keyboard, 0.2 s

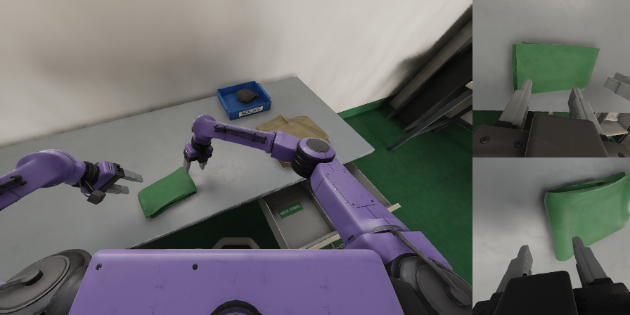R -174 574 318, -35 91 -23, -77 -42 -49, 60. L -363 510 217, 32 93 20, 78 -37 50, 55. Base. Head 0 57. Camera 1455, 0 84 54, 100 0 0

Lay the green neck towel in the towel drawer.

R> a1 f1
